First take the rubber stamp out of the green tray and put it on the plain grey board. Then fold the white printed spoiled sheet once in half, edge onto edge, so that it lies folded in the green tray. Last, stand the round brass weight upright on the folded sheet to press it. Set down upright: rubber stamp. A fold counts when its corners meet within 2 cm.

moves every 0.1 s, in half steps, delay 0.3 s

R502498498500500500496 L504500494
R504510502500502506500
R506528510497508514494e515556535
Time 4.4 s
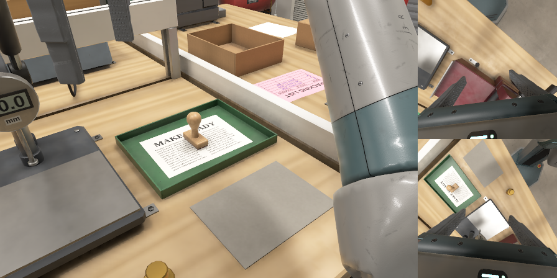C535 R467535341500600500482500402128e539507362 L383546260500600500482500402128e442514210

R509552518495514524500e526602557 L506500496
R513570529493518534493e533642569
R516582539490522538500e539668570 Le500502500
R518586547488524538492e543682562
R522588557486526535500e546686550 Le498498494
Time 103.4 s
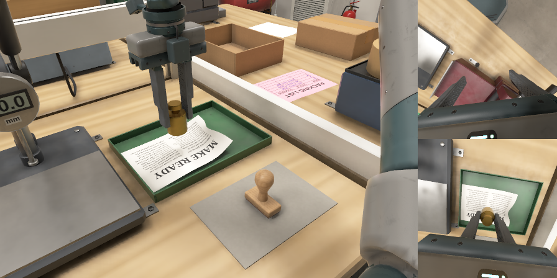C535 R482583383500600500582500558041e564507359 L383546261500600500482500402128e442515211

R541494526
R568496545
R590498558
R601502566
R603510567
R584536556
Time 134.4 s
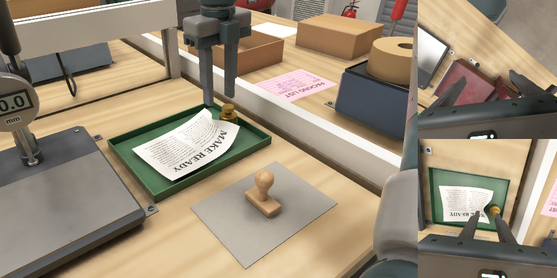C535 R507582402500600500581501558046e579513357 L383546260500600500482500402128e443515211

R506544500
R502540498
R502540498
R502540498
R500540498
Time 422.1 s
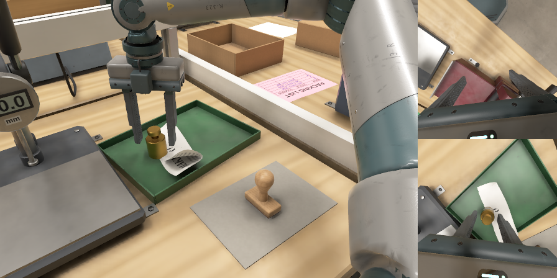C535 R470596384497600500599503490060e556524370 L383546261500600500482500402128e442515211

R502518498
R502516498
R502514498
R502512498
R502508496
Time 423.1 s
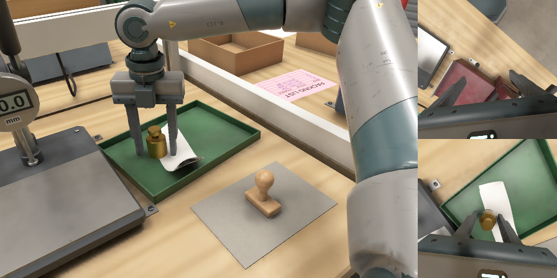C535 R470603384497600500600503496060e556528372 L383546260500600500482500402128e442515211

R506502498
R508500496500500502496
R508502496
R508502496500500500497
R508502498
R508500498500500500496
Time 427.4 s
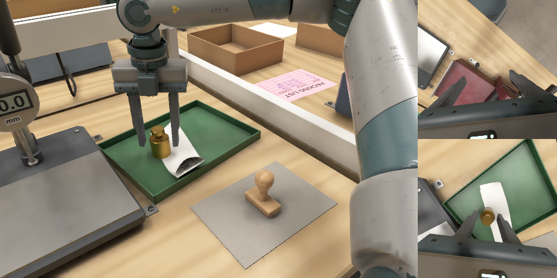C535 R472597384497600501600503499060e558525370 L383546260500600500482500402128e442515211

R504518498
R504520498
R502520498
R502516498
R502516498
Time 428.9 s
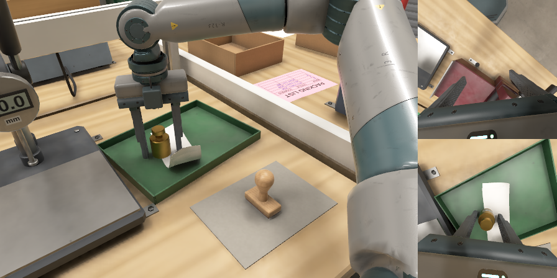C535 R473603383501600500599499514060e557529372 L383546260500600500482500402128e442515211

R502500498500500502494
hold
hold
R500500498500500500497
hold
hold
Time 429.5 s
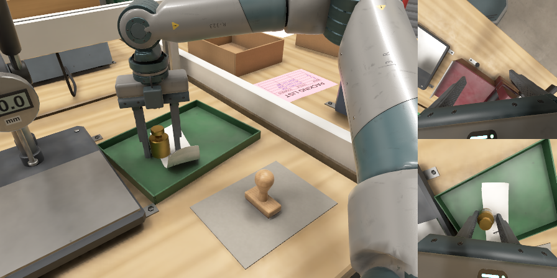C535 R473603383500600500599500514053e557529372 L383546260500600500482500402128e442515211

hold
hold
R502500498500500502496
hold
R502500498500500502496
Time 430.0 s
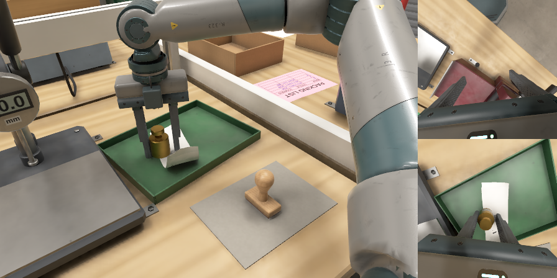C535 R473603383501600500599499514050e557529372 L383546260500600500482500402128e442515211

hold
R500500498
hold
hold
hold
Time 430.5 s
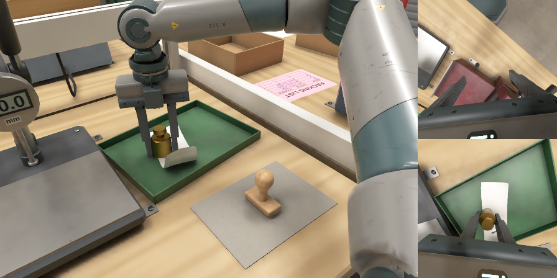C535 R473603383501600500599499514042e557529372 L383546260500600500482500402128e442515211

hold
R500498498
R500496498500500502504
R500492498
R502488498500500500504
R502484498
R502482498
R502482496
R502482496502500500503
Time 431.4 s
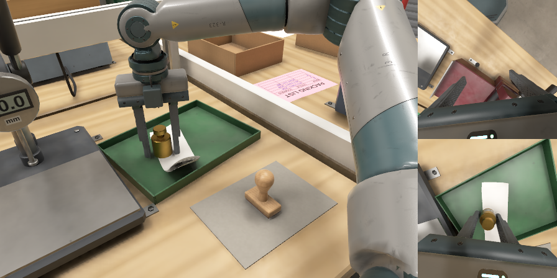C535 R473603384500600500599500514050e557529372 L383546261500600500482500402128e442515211

R502482498
R502480498
R502480498
R502480498
hold
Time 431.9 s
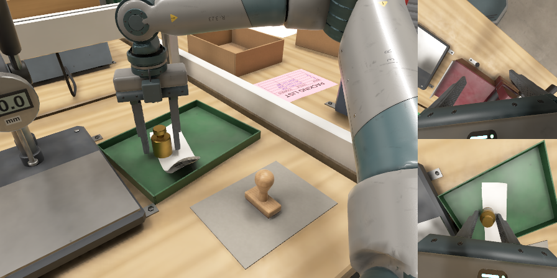C535 R473600383501600500599499514053e557527371 L383546261500600500482500402128e442515211

hold
hold
hold
R502478498500500502510
R502458496500500502524
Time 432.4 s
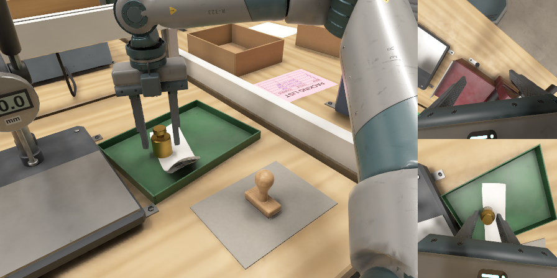C535 R473597384500600501599499514053e557526370 L383546260500600500482500402128e442515211

R502434496
R502422496500502500505
R500424498500510500500
R500430498500518500500e487464485
R498440498500530500500e487466485
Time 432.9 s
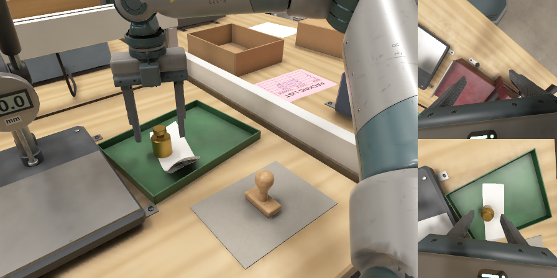C535 R473591383500600500599500514082e557524370 L383546261500600500482500402128e442515211

R498446496500538500505
R498448496500544500500
R498448496500546500503
R498448496500546500500
R498452496500544500500
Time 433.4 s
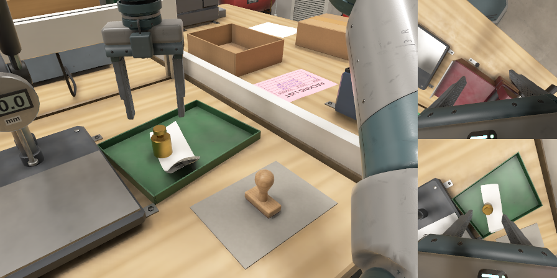C535 R472579383500600500600500498087e556516366 L383546261500600500482500402128e442515211

R498466496500532500500
R500478498
hold
hold
hold
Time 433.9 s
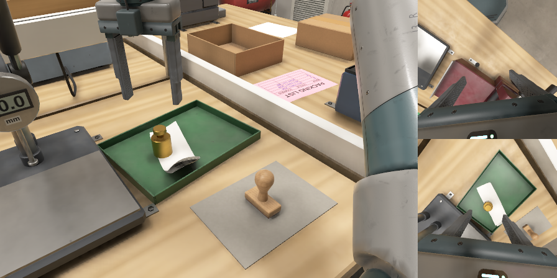C535 R472570383500600500596500471090e554508362 L383546260500600500482500402128e442515211

R510486498500500500511
R518474497500500500527
R528460497
R532450497500500500511
R532450499
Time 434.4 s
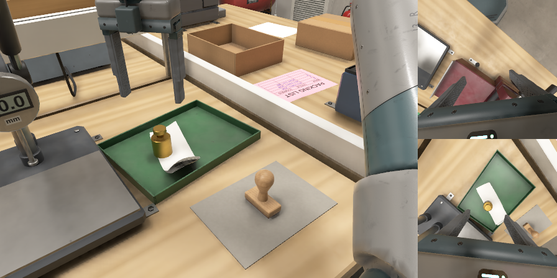C535 R472569383500600500595500469115e554507361 L383546261500600500482500402128e442515211

R528456499
R520470497
hold
hold
hold
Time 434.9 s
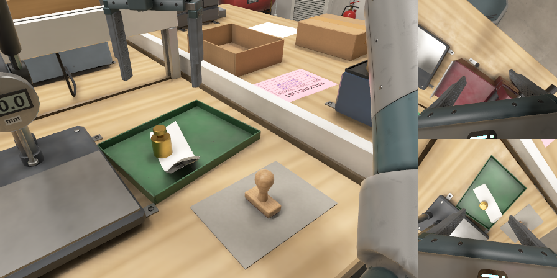C535 R478561383500600500595500469128e559505359 L383546260500600500482500402128e442515211

hold
hold
hold
hold
hold
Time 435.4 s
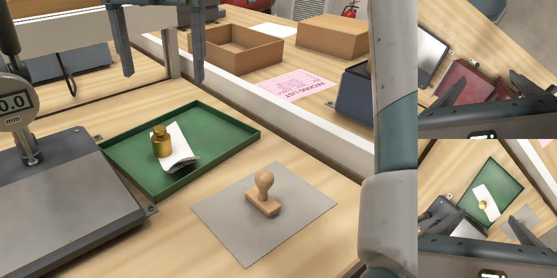C535 R478560383500600500595500469128e559505358 L383546260500600500482500402128e442515211

hold
hold
R502498498
hold
hold
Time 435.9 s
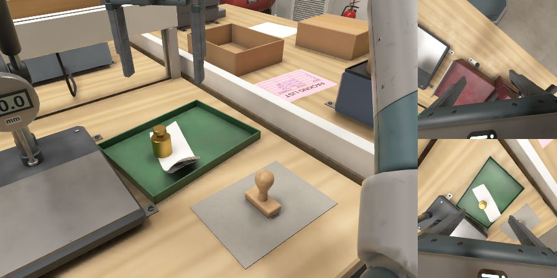C535 R478560383500600500595500469128e559505358 L383546260500600500482500402128e442515211

done
